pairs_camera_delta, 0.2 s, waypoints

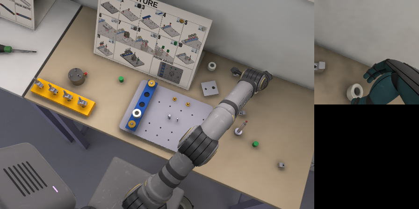R 380 -72 1191, -1 37 93, 83 -52 22, 46, tips 13 10 105, 17 68 105, 4 68 106. Base. Camera 1126, 1 -38 -93

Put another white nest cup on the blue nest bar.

position x=+0 y=+4 z=+9 rotation rx=-0.2 ry=+0.1 rz=+0.2 grip=+1 thumb thumb_x=+0 thumb_y=+0 thumb_z=+0 index index_x=+0 index_y=+0 index_z=+0 | base forward=+0 left=+0 turn_left=+0.0
